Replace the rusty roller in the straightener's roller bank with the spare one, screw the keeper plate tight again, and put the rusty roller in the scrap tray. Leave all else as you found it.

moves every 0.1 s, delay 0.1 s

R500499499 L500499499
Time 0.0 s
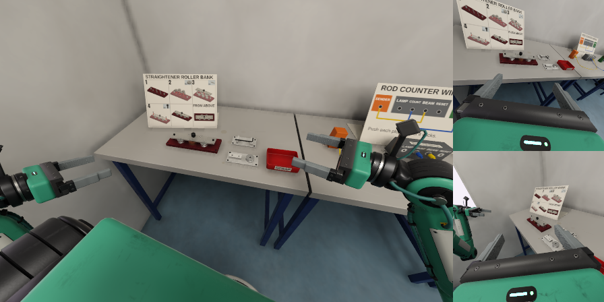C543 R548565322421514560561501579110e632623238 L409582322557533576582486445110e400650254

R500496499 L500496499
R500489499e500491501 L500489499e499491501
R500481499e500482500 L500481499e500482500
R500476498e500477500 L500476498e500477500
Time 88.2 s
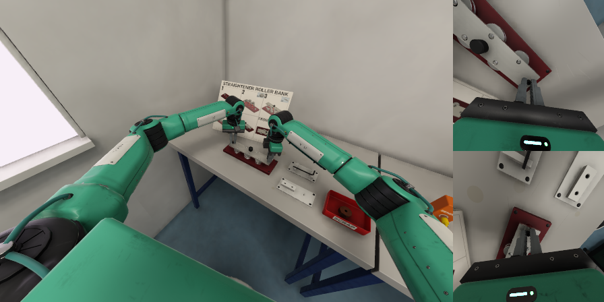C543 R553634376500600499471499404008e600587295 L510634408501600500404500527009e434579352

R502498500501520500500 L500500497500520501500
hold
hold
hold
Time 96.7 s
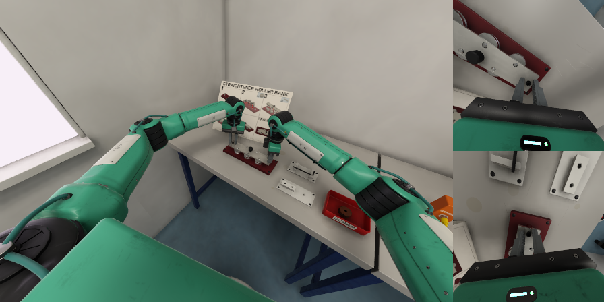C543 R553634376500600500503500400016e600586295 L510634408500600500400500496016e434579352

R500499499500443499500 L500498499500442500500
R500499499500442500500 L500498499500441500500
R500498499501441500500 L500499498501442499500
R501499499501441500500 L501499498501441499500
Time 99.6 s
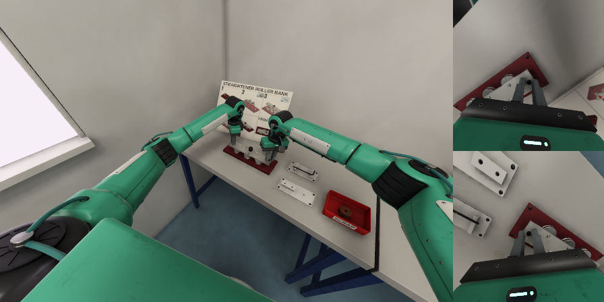C543 R553634376500600500400500495009e603572297 L510634408500600500492500600009e440595348

R501499499500539500500 L500498498500540500500
R501499499500552500500 L500499498500552501500
R501499499500558500500 L500499498500558501500e501493502
R501499499500559500500 L500499498500559501500
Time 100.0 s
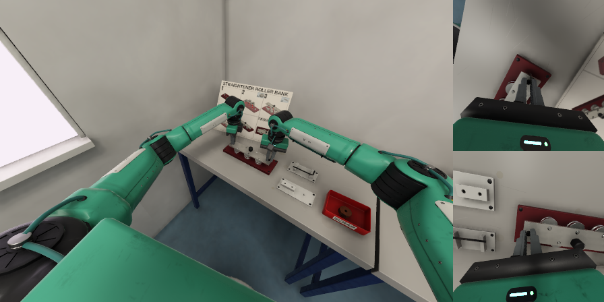C543 R553634376500600500414500552009e603573297 L510634408500600500550500587009e438592349

R501499499500558501500 L500499499500558501500
R500499499500558501500e497509500 L500499499500558501500
R500499499500559500500 L500499499500559501500
R500499499500559500500 L500499499500559501500
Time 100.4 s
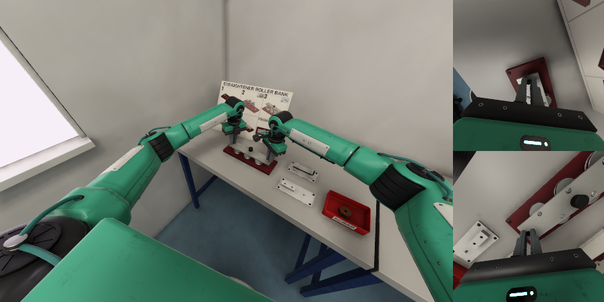C543 R553634376500600500495500600009e603576297 L510634408500600500600500507009e436589350

R500499500500558500500 L500499499500558500500
R500499500500559501500 L500499499499558500500
R500499500500559501500 L501499499500559501500
R501499500500558500500 L501499499500559501500
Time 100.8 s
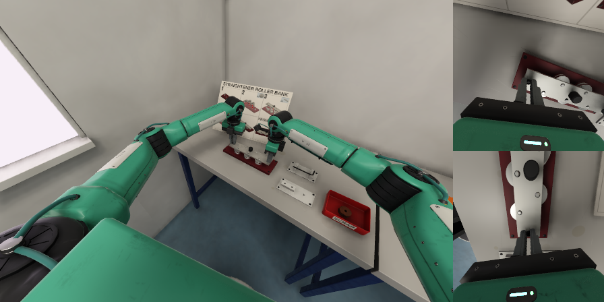C543 R553634376500600500566500575009e603578297 L510634408500600500577500436009e436585351

R501499500501558500500 L501499498500559500500
R501499500501559500500 L501499498499559500500
R501499500500559500500 L501499498499559501500
R501499500500559500500 L501499498500558501500
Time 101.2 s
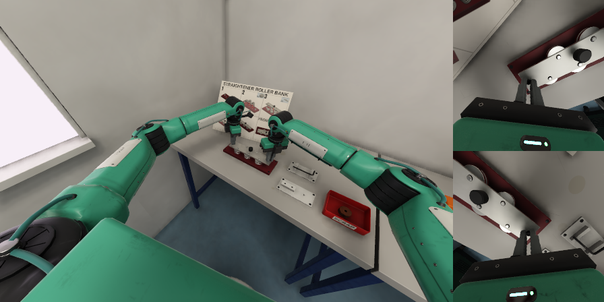C543 R553634376500600500600500499009e602580296 L510634408500600500500500400009e435582352

R501499500501559500500e495509500 L501499498500558500500e503499502
R501499500501559500500 L501499498499559500500
R501499500500558500500 L501499497499559501500
R502499500500559500500 L501499497499559501500
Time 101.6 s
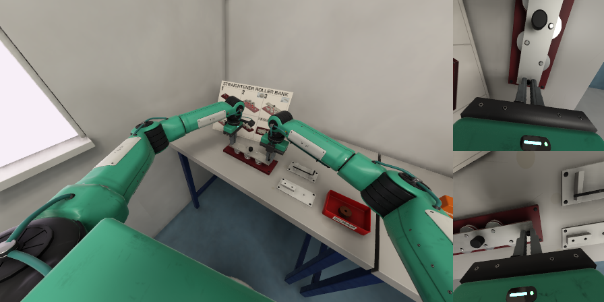C543 R553634376500600499554500416009e601583296 L510634408500600501417500444009e434580352

R502499500500559500500 L500499497499558501500
R502499500500557500500 L500499497499557501500
R502498500500548500500 L500499497499548501500
R502498500500536500500 L500499497500536501500
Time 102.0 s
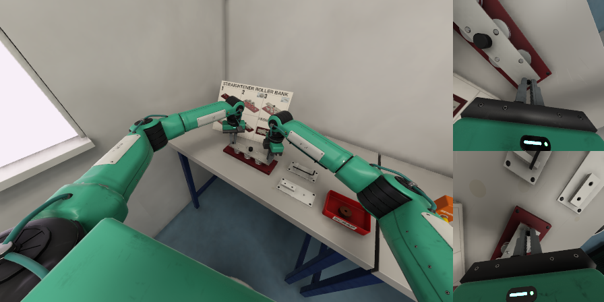C543 R553634376500600499477499403009e600586295 L510634408500600500402500521009e434578353

R502498500500520500500 L500499497500519501500
L500499497499506501500
L500499497499501500500
hold
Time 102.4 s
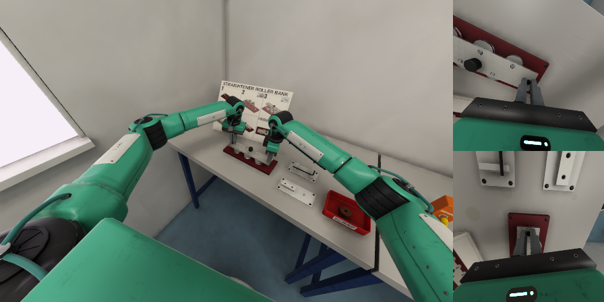C543 R553634376499600499460499408009e600587295 L510634408500600500408500538009e434577353

hold
R501499498500500500500 L500499498500500500500
hold
hold
hold
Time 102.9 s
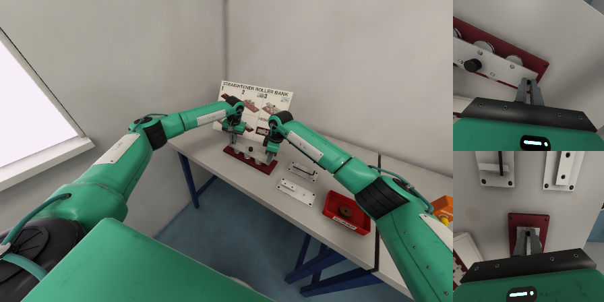C543 R553634376499600499459499409009e600587295 L510634408501600501408500539009e434577353

R501499498500500500500 L500499498500500500500
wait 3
R501499498500498500510 L500499498500498500510
R501499499501488499507 L500499498499488501507
R501498500501476499500 L500499498499476500500
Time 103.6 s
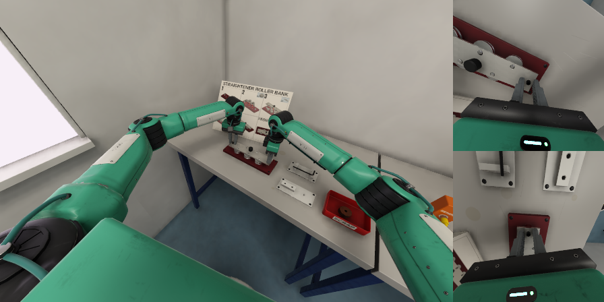C543 R553634376500600500471500404016e600586295 L510634408500600500404500527016e434578353

R501498500501461500500 L500498498500461500500
R501499499500449500500 L500498498501449500500
R500499498500442500500 L501498499501443500500
R500499498501441500500 L501499499500441500500
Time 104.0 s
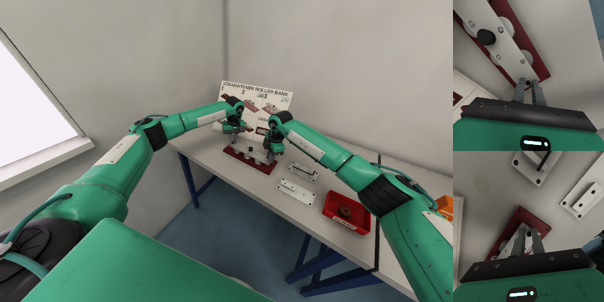C543 R553634376500600499534499406016e601583296 L510634408500600500407500464016e434579352

R501499498501441500500 L500499498500441499500
R501499499500442500500 L500499498501441499500
R500498499500442500500 L500499499501441500500
R500499499501441500500 L501498499500442500500
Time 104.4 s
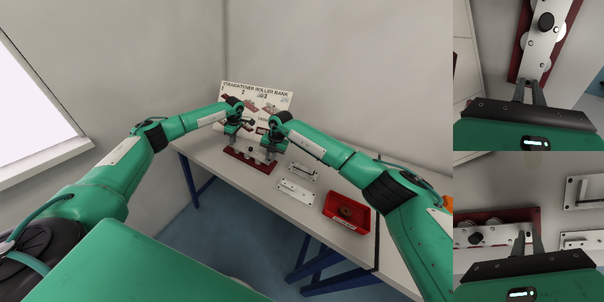C543 R553634376500600500594500466016e602580296 L510634408500600500468500405016e434581352

R501499498501441500500 L501498498500442499500
R500499498500442500500 L501499498501442499500
R500498499500442500500 L500499499501441500500e506510498
R500499499501441500500 L500499499500441500500
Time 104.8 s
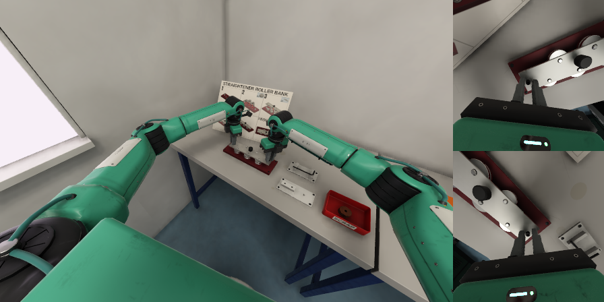C543 R553634376500600500587500550016e602577297 L510634408500600500552500415016e435584351

R501499499501441500500 L501499499500442500500
R500499498500442500500 L501499498500442500500
R500499498500442500500 L500499498501441500500
R500499499500441500500 L500498499501441500500
